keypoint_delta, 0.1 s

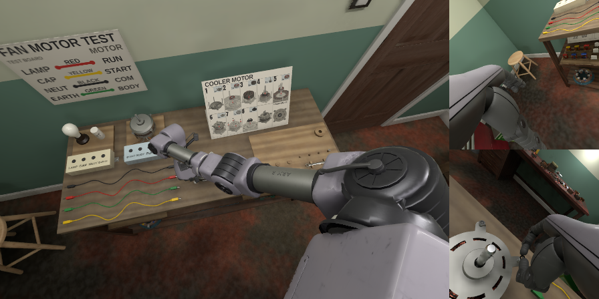R -138 861 276, 0 100 0, 37 0 -93, 0, tips 15 35 109, 21 54 110, 5 45 63, -12 42 56, -28 40 51. L -314 756 -351, 0 100 0, 91 0 -42, 96, tips 15 12 123, 26 -105 124, 5 -106 125, -16 -106 122, -40 -102 103. Base. Head -57 65. Camera 953, 0 91 42, 100 0 0

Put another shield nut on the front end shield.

R500505500t502507496i499494497m500500500r500501500l500500500 L500500500t500500500i500500500m500500500 B500500500
